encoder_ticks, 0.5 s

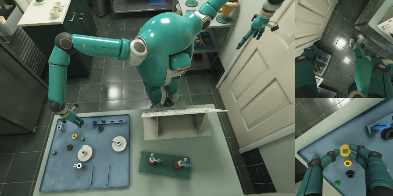R joints 76 135 -128 92 125 -46 -85, 32 -708 58, 0 0 -100, 83 56 0, 22, tips 0 -18 146, 12 21 147, -12 20 147. L joints 9 132 20 115 -44 88 -56, 300 321 360, 0 0 -100, 0 -100 0, 126, tips 0 75 145, 12 -74 147, -12 -74 147. Torso joints 484. Base. Camera 584 -516 939, -44 26 -86, 55 83 -3
2909,3585,594,3090,3470,1530,1079,22,0,-18,146,12,21,147,-12,20,147,2155,3553,2281,3359,1553,3048,1416,126,0,75,145,12,-74,147,-12,-74,147,484,0,0,2048

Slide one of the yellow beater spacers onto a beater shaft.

2827,3628,833,3195,3404,1414,1213,6,0,-5,141,12,11,144,-12,11,144,2155,3553,2281,3359,1553,3048,1417,126,0,75,145,12,-74,147,-12,-74,147,484,0,0,2048
